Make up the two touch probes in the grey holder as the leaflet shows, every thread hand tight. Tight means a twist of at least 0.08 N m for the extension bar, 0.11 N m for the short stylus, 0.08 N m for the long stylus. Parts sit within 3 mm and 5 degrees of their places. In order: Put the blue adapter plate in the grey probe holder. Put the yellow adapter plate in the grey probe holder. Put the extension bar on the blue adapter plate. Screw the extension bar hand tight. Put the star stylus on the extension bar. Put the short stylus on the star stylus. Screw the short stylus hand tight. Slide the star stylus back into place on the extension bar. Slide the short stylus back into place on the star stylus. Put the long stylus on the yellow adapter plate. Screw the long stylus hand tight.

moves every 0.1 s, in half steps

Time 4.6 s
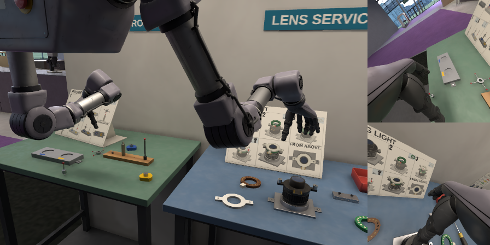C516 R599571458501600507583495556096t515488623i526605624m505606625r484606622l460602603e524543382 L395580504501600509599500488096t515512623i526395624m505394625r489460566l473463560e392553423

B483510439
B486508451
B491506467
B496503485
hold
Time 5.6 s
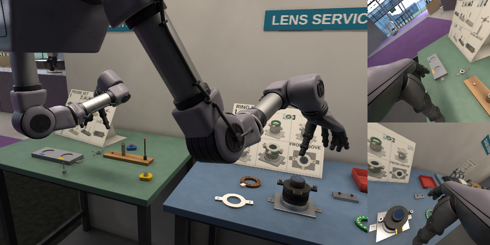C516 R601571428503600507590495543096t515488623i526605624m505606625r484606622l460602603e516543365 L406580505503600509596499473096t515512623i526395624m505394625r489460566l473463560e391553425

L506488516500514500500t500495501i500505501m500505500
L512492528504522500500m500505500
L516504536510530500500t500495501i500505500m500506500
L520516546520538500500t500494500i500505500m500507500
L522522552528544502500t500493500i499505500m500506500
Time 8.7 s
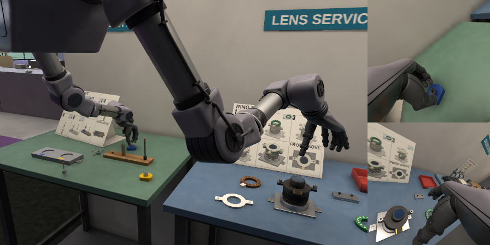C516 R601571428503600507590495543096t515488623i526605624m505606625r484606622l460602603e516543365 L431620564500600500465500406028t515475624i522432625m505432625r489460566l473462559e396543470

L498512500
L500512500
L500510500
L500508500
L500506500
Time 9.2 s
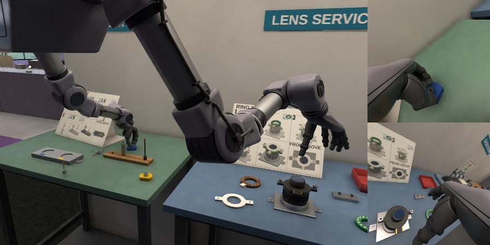C516 R601571428503600507590495543096t515488623i526605624m505606625r484606622l460602603e515543365 L431623564500600500465500406028t515475624i522432625m505432625r489460566l473462559e398542472

hold
L500502500
L500504500
hold
L500504500
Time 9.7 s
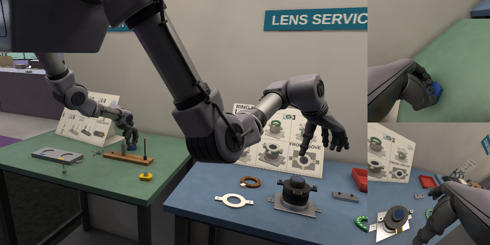C516 R601571428503600507590495543096t515488623i526605624m505606625r484606622l460602603e515543365 L431624564500600500465500406028t515475624i522432625m505432625r489460566l473462559e398542472

L500504500
L500500500
Li500499500
hold
Li500499500
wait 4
L500498500t500499500i500501500m500502500
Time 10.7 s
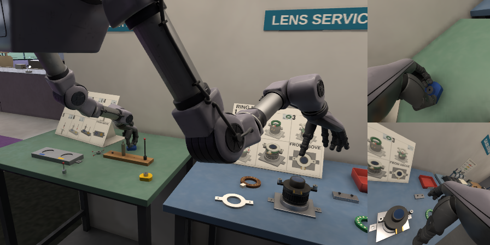C516 R601571428502600507590495543096t515488623i526605624m505606625r484606622l460602603e516543365 L431624564500600500465500406028t515475624i522432625m505432625r489460566l473462559e399542472

Lt500496500i500505500m500505500
Lm500505500
Lt500496500i500505500m500505500
Lt500497500i500505500m500505500
Lt500497500i500505500m500505500
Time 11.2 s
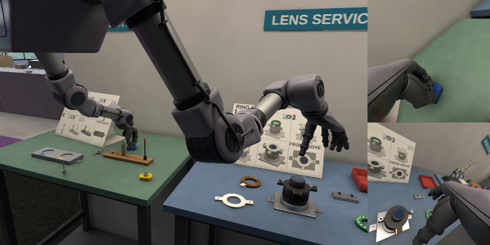C516 R601571428502600507590495543096t515488623i526605624m505606625r484606622l460602603e515543365 L431624564500600500465500406015t515470624i522439625m505439626r489460566l473462559e398542472

Lt500497500i500505500m500505500
Lt500501500i499506500m500500499
Lt501497499i500502499m500502498
Lt501491498i500503498m500504498r500500498l500500498
Lt501488497m500505499r500500497
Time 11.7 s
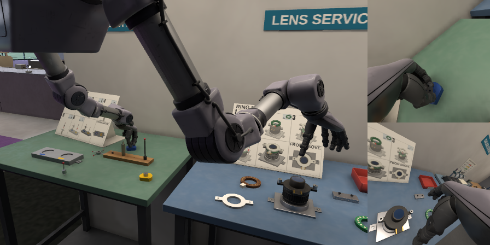C516 R601571428502600507590495543096t515488623i526605624m505606625r484606622l460602603e516543365 L431624564500600500465500406012t515469624i521442625m505441625r489460565l473462558e398542472

Li500504499r500500497l500500497
Lm500505498r500500497
Lr500500497l500500498
Lr500500497l500500498
hold
Lr500499497l500499498
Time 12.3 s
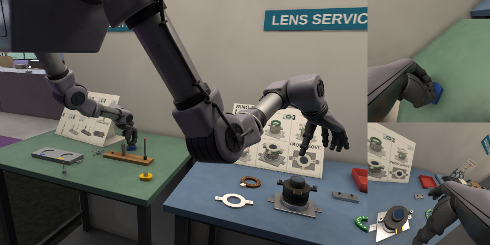C516 R601571428502600507590495543096t515488623i526605624m505606625r484606622l460602603e516543365 L431624564500600500465500406012t515469624i521442625m505441625r489460560l473462555e398542472

L500498500
L498488500r500499498l500499498
L492476498
L476468496500504500500r500499499l500499498
L458468490500508500500
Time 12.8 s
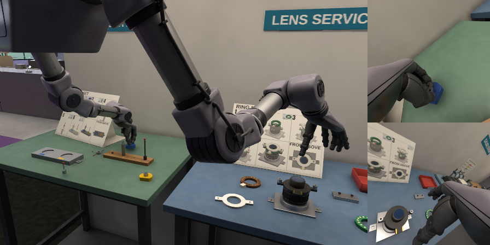C516 R601571428502600507590495543096t515488623i526605624m505606625r484606622l460602603e516543365 L429620564500600500464500407012t515468624i521442625m505441625r488459557l472461552e394544470

L438472484502510500500t501489497i500505498m500506498r500499499l500499499
L422476480502512500500t501488497i500506498r500499499
L406480476502516500500t501486496i500507497m500507497
L392482471502518500500
L386486469502518500500
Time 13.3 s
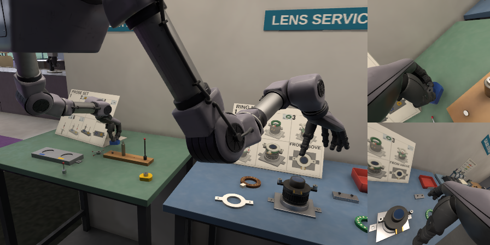C516 R601571428502600507590495543096t515488623i526605624m505606625r484606622l460602603e516543365 L407613558500600502453502412011t515468624i521442625m505441625r488457556l472460551e368544463

L386488469502518500500
L388490471502520498500
L384492469502520498500
L386496471502518500500
L386498469502518500500
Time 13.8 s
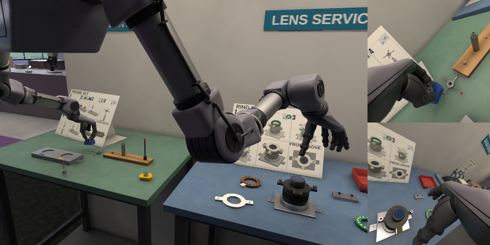C516 R601571428502600507590495543096t515488623i526605624m505606625r484606622l460602603e516543365 L377611550500600505438504422011t515468624i521442625m505441625r488457556l472460551e337529460

L394498471502518498500
L400500474502516498500
L408502478502514500500
L416504478500512500500
L420502480500512500500
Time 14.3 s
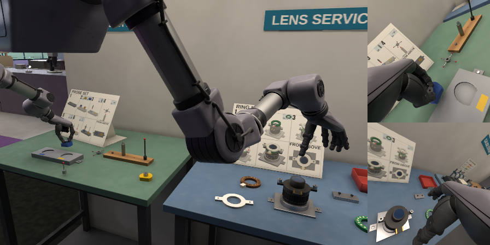C516 R601571428502600507590495543096t515488623i526605624m505606625r484606622l460602603e516543365 L352612543501600507428506431011t515468624i521442625m505441625r488457556l472460551e323510465

L422504480500514500500
L426506482500514498500
L438508484500510498500
L448512486500508498500
L468516490500506498500
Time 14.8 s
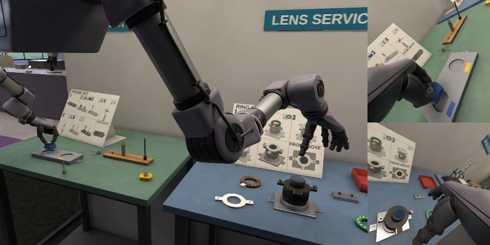C516 R601571428502600507590495543096t515488623i526605624m505606625r484606622l460602603e516543365 L336613539502600508422507438011t515468624i521442625m505441625r488457556l472460551e324509469

L486518496
L496514498i500506499
hold
L498500500500500502500
hold
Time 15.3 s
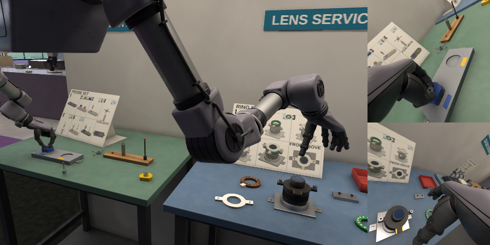C516 R601571428503600507590495543096t515488623i526605624m505606625r484606622l460602603e515543365 L333617538503600508420507440011t515468624i521442626m505441625r488457556l472460551e327512469

hold
hold
L502502500504498498500
L502504498508498496500
L500506496506498496500
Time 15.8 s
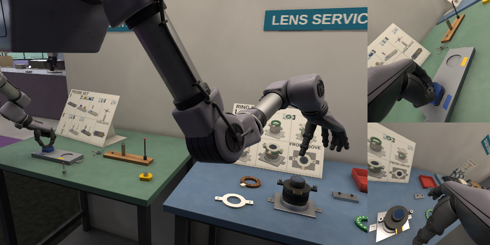C516 R601571428502600507590495543096t515488623i526605624m505606625r484606622l460602603e516543365 L333617538504599511421511440011t515468624i521442626m505441625r488457556l472460551e327512469

L500506498
L502506502
hold
L498502500
hold
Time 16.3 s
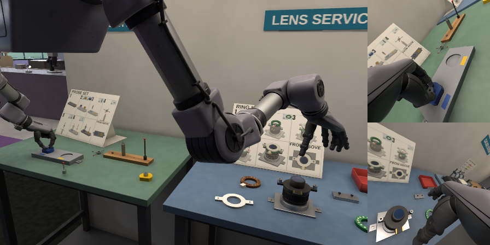C516 R601571428503600507590495543096t515488623i526605624m505606625r484606622l460602603e516543365 L333618538505599512421511439011t515468624i521442626m505441625r488457556l472460551e328514469

L500500498
L498500496
L498500496
L498502498498500500500
L500502500496500502500
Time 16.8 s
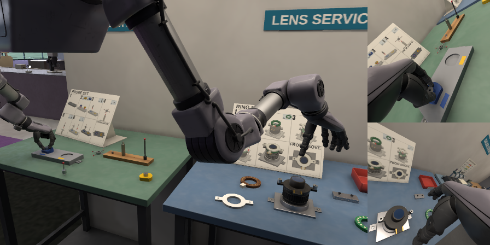C516 R601571428502600507590495543096t515488623i526605624m505606625r484606622l460602603e515543365 L333619537505599511421511439011t515468624i521442626m505441625r488457556l472460551e328514468

L500502502494500502500
L500502504494500504500
L502502506492500504500
L502504504492500504500
L502504504494500502500
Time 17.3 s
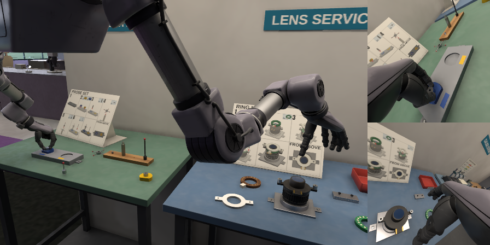C516 R601571428503600507590495543096t515488623i526605624m505606625r484606622l460602603e516543365 L333620538502600505421504439011t515468624i521442626m505441625r488457556l472460551e329515470

hold
L500504500
L500500500
hold
hold
hold
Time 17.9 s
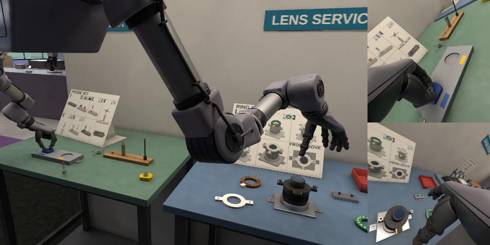C516 R601571428502600507590495543096t515488623i526605624m505606625r484606622l460602603e515543365 L333620538502600504421504439012t515469624i521442625m505441625r488457556l472460551e330516470

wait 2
Lt500490497i500505498m500505498
Lt500497499i500501499m500501499
Lt500501500i500499500m500499500
hold
Lt500501500i500499500m500499500
Li500499500m500499500
Lt500503500i500496500m500497500
Lt500507500i501492500m500493500r500501503l500501503
Li501492500m500493500r500502506l500501504
Lt500503500r500503507l500501504
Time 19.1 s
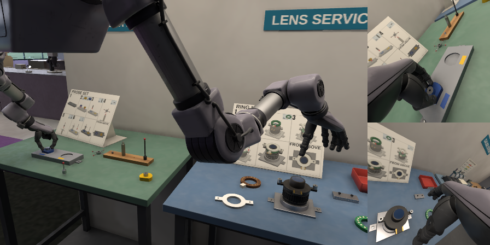C516 R601571428502600507590495543096t515488623i526605624m505606625r484606622l460602603e515543365 L333620538502600504421504439028t515476624i522433626m505433626r488459559l473461554e330516470

Lt500499500r500501506l500501504
Lr500500504l500501504
Ll500501503
hold
Lr500500501l500500501
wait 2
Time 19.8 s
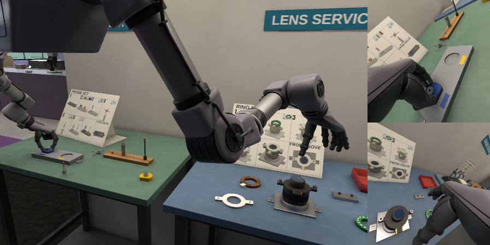C516 R601571428502600507590495543096t515488623i526605624m505606625r484606622l460602603e515543365 L333620538502600504421504439029t515475624i522431626m505431626r489460566l473462559e330516470

L500486500
L502472500
L510468500500504500500
L524476498500506500500
L546484494500512502500
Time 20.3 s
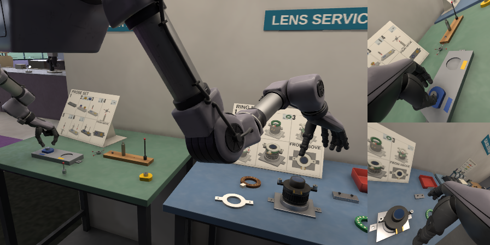C516 R601572428502600507590495543096t515488623i526605624m505606625r484606622l460602603e515543365 L334615538502600504420504440029t515475624i522431626m505431626r489460566l473462559e325509469

L562488492504518502500
L580490490508522504500
L594492486512524508500
L602494483518526510500
L604496481522526508500
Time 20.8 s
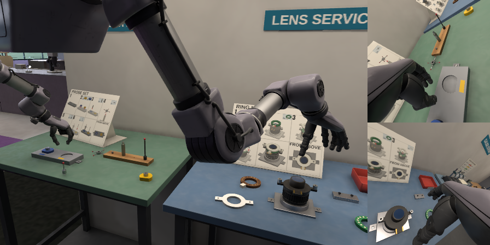C516 R601571428503600507590495543096t515488623i526605624m505606625r484606622l460602603e516543365 L356612535497599513409503458029t515475624i522431626m505431626r489460566l473462559e321506466

L610496479526526506500
L618494477528528506500
L624494473526528504500
L622496471522528500500
L618498467514526498500
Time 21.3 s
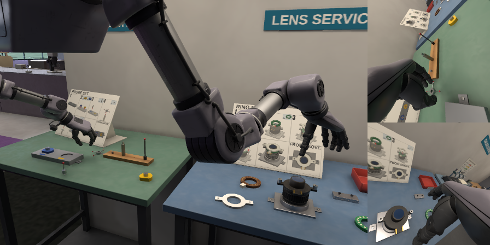C516 R601571428503600507590495543096t515488623i526605624m505606625r484606622l460602603e515543365 L387610529499594534402506482029t515475624i522431626m505431626r489460566l473462559e327523451

L618498463504526496500
L616500457498524494500
L612500453498524494500
L612502447496522494500
L608502445490520496500
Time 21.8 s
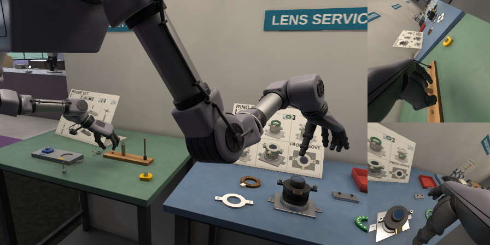C516 R601571428503600507590495543096t515488623i526605624m505606625r484606622l460602603e515543365 L418610517511593534401510504029t515475624i522431626m505431626r489460566l473462559e345540442

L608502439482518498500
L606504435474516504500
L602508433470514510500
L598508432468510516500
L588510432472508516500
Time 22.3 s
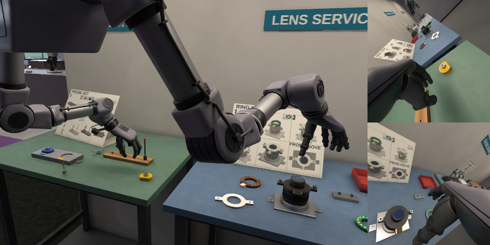C516 R601571428503600507590495543096t515488623i526605624m505606625r484606622l460602603e515543365 L445612499508599511401507515029t515475624i522431626m505431626r489460566l473462559e374552434

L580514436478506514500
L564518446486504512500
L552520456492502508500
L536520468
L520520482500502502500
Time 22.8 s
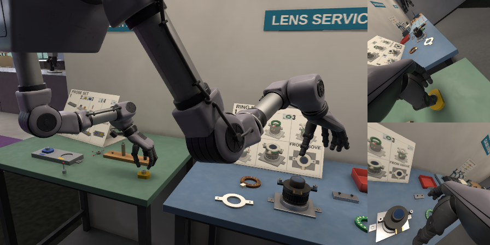C516 R601571428503600507590495543096t515488623i526605624m505606625r484606622l460602603e515543365 L460616486500600499402500518029t515475624i522431626m505431626r489460566l473462559e395553427

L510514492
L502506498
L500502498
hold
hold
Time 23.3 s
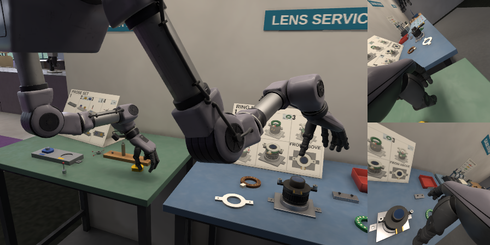C516 R601572428502600507590495543096t515488623i526605624m505606625r484606622l460602603e515543365 L462619484499600500402499519029t515475624i522431626m505431626r489460566l473462559e397553426

L496496506500498500500
L492490514500496500500
L484488526500494500500
L476488538500490498500
L470492552500486498500
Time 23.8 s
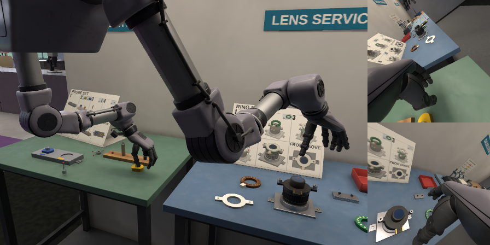C516 R601571428503600507590495543096t515488623i526605624m505606625r484606622l460602603e516543365 L460617488499600500401500515029t515475624i522431626m505431626r489460566l473462559e393553429

L466500558500484500500
L468504554500486500500
L472508548500488500500
L480510534500490500500
L488512522
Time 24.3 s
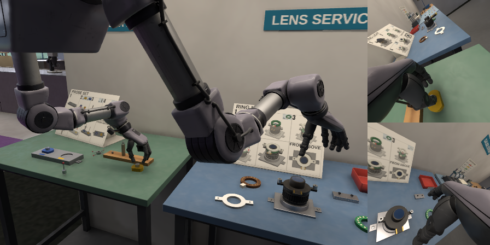C516 R601571428502600507590495543096t515488623i526605624m505606625r484606622l460602603e516543365 L451617502500600499400500502029t515475624i522431626m505431626r489460566l473462559e386553439

L494510510
hold
hold
L498500500
L496496504502498500500
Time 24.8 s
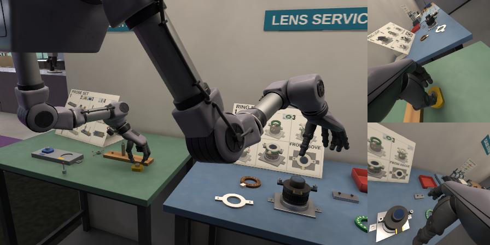C516 R601571428503600507590495543096t515488623i526605624m505606625r484606622l460602603e515543365 L450619504500600499400500501029t515475624i522431626m505431626r489460566l473462559e386553440

L496494508
L496500508
L496506506
L498506504
hold
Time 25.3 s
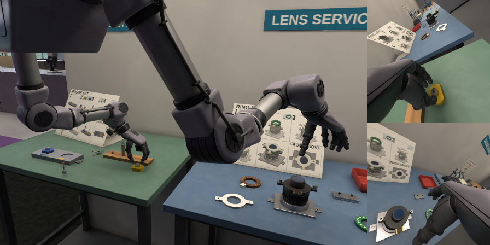C516 R601572428502600507590495543096t515488623i526605624m505606625r484606622l460602603e516543365 L450619505500600500400500501029t515475624i522431626m505431626r489460566l473462559e385553441

hold
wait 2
L500504498
L500510498
L500512498
L500510500
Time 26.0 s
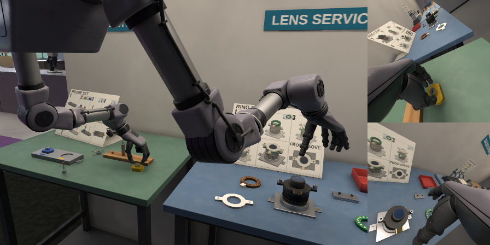C516 R601571428502600507590495543096t515488623i526605624m505606625r484606622l460602603e515543365 L450621505500600500400500501029t515475624i522431626m505431626r489460566l473462559e385553441

L500512500
L500512500
L500510500
L500510500
L500508500
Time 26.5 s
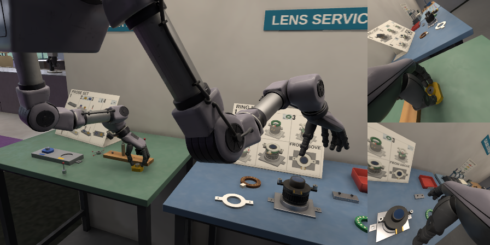C516 R601571428503600507590495543096t515488623i526605624m505606625r484606622l460602603e516543365 L450623505500600500400500501029t515475624i522431626m505431626r489460566l473462559e386553442

L500506500
L500504500
L500500500
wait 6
L500498500t500498500i500503500m500502500
Lt500495500i499506500m500505500
Lm500506500
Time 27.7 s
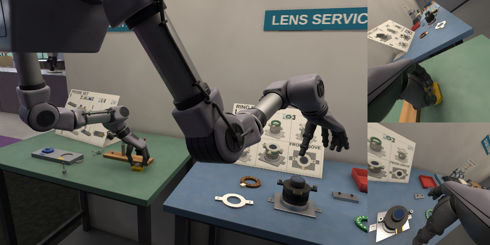C516 R601571428502600507590495543096t515488623i526605624m505606625r484606622l460602603e516543365 L450624505500600500400500501024t515473624i522434626m505434626r489460566l473462559e386553442

Lt500496500i499506500m500506500
Lt500496500i499506500m500506500
Lt500496500i499506500m500506500
Lt500501500i499507500m500501500
Lt501496499i500503499m500502499
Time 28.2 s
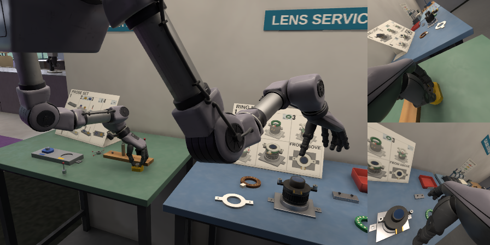C516 R601571428503600507590495543096t515488623i526605624m505606625r484606622l460602603e515543365 L450624505500600500400500501014t515470625i521441626m505441626r489460566l473462559e386553442

Lt501489497i500504498m500504498r500500498l500500498
Lt502485496i500504497m500506497r500500497
Lt501489497m500505498r500500497l500500497
Lt501489497i500506498m500506497r500500497
Lr500500497l500500498
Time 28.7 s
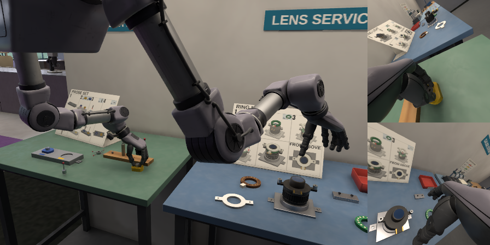C516 R601571428502600507590495543096t515488623i526605624m505606625r484606622l460602603e516543365 L450624505500600500400500501012t515468624i521442625m505441626r489460562l473462556e386553442

Lr500500497l500500498
hold
L500496500t501488497i499506498r500499497l500499498
L498486500l500499498
L492474502t501487496r500499498l500499498
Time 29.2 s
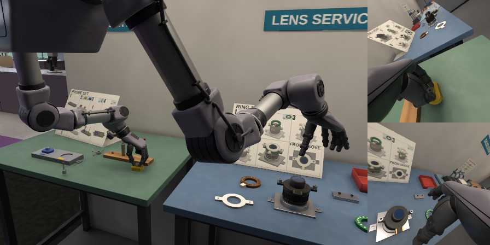C516 R601571428502600507590495543096t515488623i526605624m505606625r484606622l460602603e516543365 L450623505500600500400500501012t515468624i521442625m505441625r488459558l473461554e386553441

L476466506500502500500i499507498m500507497r500499498l500499498
L456466512502504500500
L432468516502506500500t501486496r500499499l500499499
L416470522502506500500t501485495i499508497m500508497
L402474526502506500500
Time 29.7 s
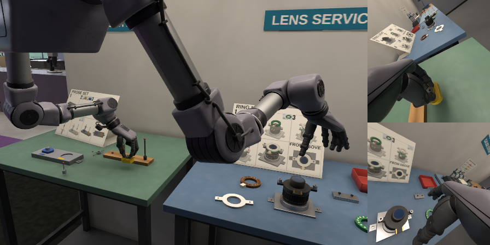C516 R601571428502600507590495543096t515488623i526605624m505606625r484606622l460602603e516543365 L436614508500600502400500504011t515468624i521442626m505441625r488457556l472460551e370550444

L392476525502506500500
L384480527502508498500
L384484527502508498500
L384488529502508498500
L384492527502508500500
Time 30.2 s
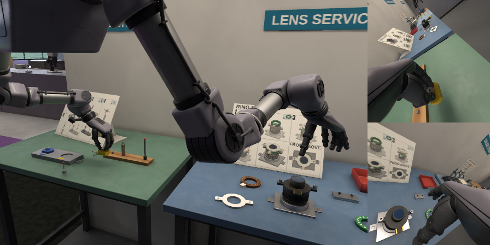C516 R601571428502600507590495543096t515488623i526605624m505606625r484606622l460602603e516543365 L407609515501600504401501511011t514468624i521443625m505441626r488457556l472460551e340534456

L386496527502508500500
L386496527504508500500
L386500527504506498500
L390506527502506498500
L400510526502506500500
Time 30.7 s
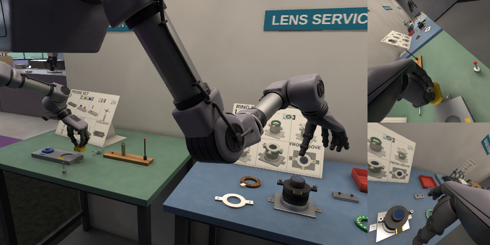C516 R601571428502600507590495543096t515488623i526605624m505606625r484606622l460602603e516543365 L379609522502600507401501517011t514468624i521443625m505441626r488457556l472460551e327514466

L416514522502506500500
L432522516500506500500
L452528510500504500500
L474528506
L490522502
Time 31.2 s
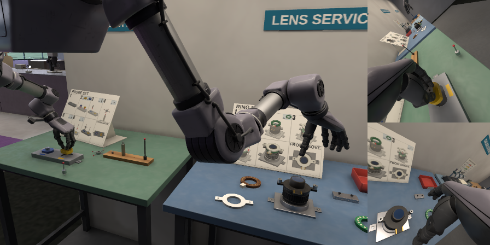C516 R601571428503600507590495543096t515488623i526605624m505606625r484606622l460602603e515543365 L361615527503600508402501521011t514468624i521443625m505441626r488457556l472460551e330517469

L498514500
hold
L500500500
hold
hold
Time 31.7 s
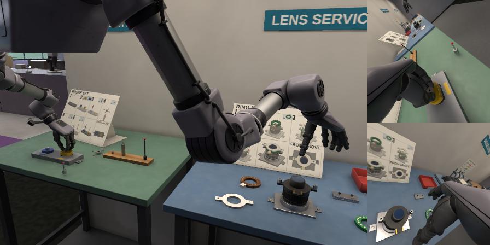C516 R601571428502600507590495543096t515488623i526605624m505606625r484606622l460602603e515543365 L360617527503600508402501521011t514468624i521443625m505441626r488457556l472460551e332518469

L500502500504498494500
L498504500508496490500
L498506498506496492500
L500506500
L502506500
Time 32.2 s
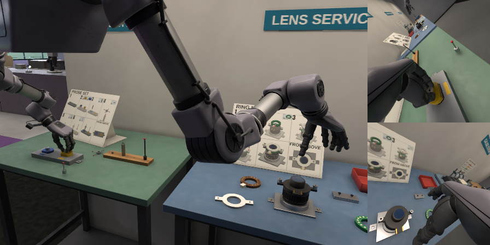C516 R601572428502600507590495543096t515488623i526605624m505606625r484606622l460602603e515543365 L360618527507599512402505519011t514468624i521443625m505441626r488457556l472460551e331519468

L500504500
hold
hold
L500500498
L498500496
L498500496
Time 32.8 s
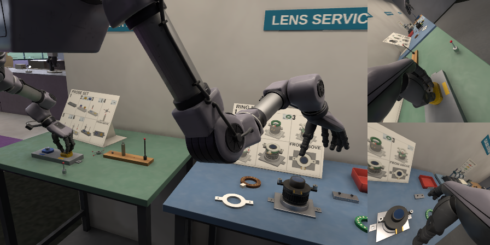C516 R601571428502600507590495543096t515488623i526605624m505606625r484606622l460602603e516543365 L360619526507599512402505519011t514468624i521443625m505441626r488457556l472460551e332519468

L498500498498500500500
L500502500496500502500t503485495
L502502502494500502500
L502504504492498504500
L502504504490498504500
